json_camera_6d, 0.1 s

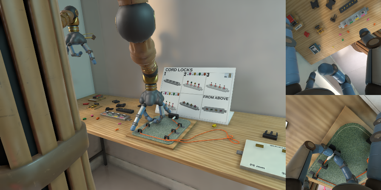R 55 145 958, 7 96 26, 71 14 -69, 12, tips 0 -16 163, 144 0 160, 0 16 163, -146 0 158. L -393 -201 1106, 8 96 27, 93 2 -36, 195, tips 0 110 179, 144 0 159, 0 -110 179, 26 0 114. Base. Camera 419, -8 -96 -27
{"right": {"position": [0.055, 0.145, 0.958], "rotation": [0.701, -0.230, 0.675, 0.710, 0.138, -0.690], "gripper": 0.012, "thumb": [0.000, -0.016, 0.163], "index": [0.144, 0.000, 0.160], "middle": [0.000, 0.016, 0.163], "ring": [-0.146, 0.000, 0.158]}, "left": {"position": [-0.393, -0.201, 1.106], "rotation": [0.355, -0.279, 0.892, 0.931, 0.024, -0.363], "gripper": 0.195, "thumb": [0.000, 0.110, 0.179], "index": [0.144, 0.000, 0.159], "middle": [0.000, -0.110, 0.179], "ring": [0.026, 0.000, 0.114]}, "base": [0.000, 0.000, 0.000]}

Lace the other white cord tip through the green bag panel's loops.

{"right": {"position": [0.052, 0.146, 0.955], "rotation": [0.694, -0.230, 0.682, 0.717, 0.134, -0.684], "gripper": 0.012, "thumb": [0.000, -0.016, 0.163], "index": [0.147, 0.000, 0.157], "middle": [0.000, 0.015, 0.163], "ring": [-0.146, 0.000, 0.158]}, "left": {"position": [-0.393, -0.201, 1.106], "rotation": [0.355, -0.280, 0.892, 0.931, 0.024, -0.363], "gripper": 0.195, "thumb": [0.000, 0.110, 0.179], "index": [0.146, 0.000, 0.158], "middle": [0.000, -0.110, 0.179], "ring": [0.026, 0.000, 0.114]}, "base": [0.000, 0.000, 0.000]}
